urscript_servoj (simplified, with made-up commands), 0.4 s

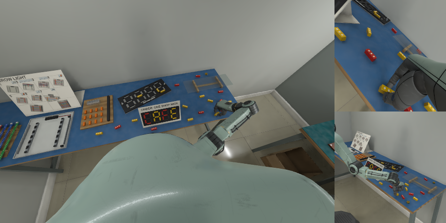R joints 68 37 59 37 -91 -81, 424 -526 23, 1 0 -100, 97 26 1, 1, tips 19 41 148, 21 70 150, 8 53 85, -13 49 75. Torso joints 635. Base. Camera 95 -18 799, 50 -14 -86, -26 -96 0
servoj([1.1941, 0.6509, 1.0372, 0.6492, -1.5931, -1.4091])
rq_move(252)
set_thumb([0.019, 0.041, 0.148])
set_index([0.021, 0.070, 0.150])
set_middle([0.008, 0.053, 0.085])
set_ring([-0.013, 0.049, 0.075])
set_torso([0.635])
set_base([0.000, 0.000, 0.0000])

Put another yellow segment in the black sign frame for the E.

servoj([1.1879, 0.6511, 1.1094, 0.6505, -1.6470, -1.3605])
rq_move(255)
set_thumb([0.020, 0.046, 0.147])
set_index([0.022, 0.066, 0.149])
set_middle([0.008, 0.053, 0.082])
set_ring([-0.013, 0.049, 0.072])
